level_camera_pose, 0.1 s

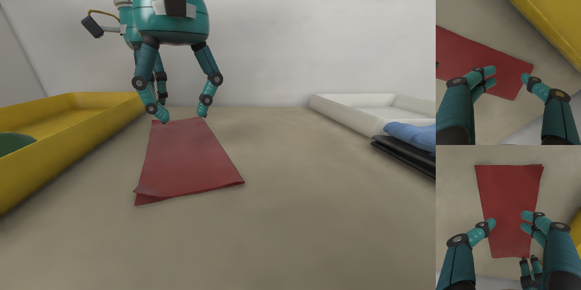R -56 68 242, -1 100 -1, -95 -1 -31, 42, tips 0 -30 146, 12 29 147, -12 29 147. L -147 69 354, 0 100 -1, -58 1 82, 42, tips 0 30 145, 12 -29 146, -12 -29 147. Base. Head 0 29. Camera 156, 0 48 88, 100 0 0
R486517311499600499405499469042t500500500i500500500m500500500 L463517338500600499442501582042t500500500i500500500m500500500 B500500500 E500500

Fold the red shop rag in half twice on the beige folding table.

R487517312500600500411500454042i500499500 L464517337500600500445501583042t500499500
